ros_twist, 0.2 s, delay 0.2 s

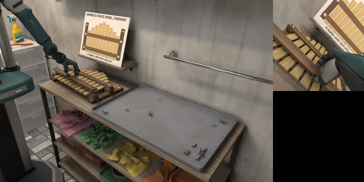R 88 461 98, 3 1 -100, 5 100 1, 24, tips 15 26 124, 21 66 125, 5 66 125. Base. Camera 1225 -245 650, -57 68 -46, 76 65 0

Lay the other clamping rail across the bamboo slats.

twist: {linear: {x: 0.009, y: -0.006, z: -0.003}, angular: {x: 0.01, y: -0.02, z: 0.00}}
gripper: {position: 0.010}
thumb: {thumb_x: 0.000, thumb_y: 0.000, thumb_z: 0.000}
index: {index_x: 0.000, index_y: 0.000, index_z: 0.000}
middle: {middle_x: 0.000, middle_y: 0.000, middle_z: 0.000}
cmd_vel: {linear: {x: 0.000, y: 0.000}, angular: {z: 0.00}}
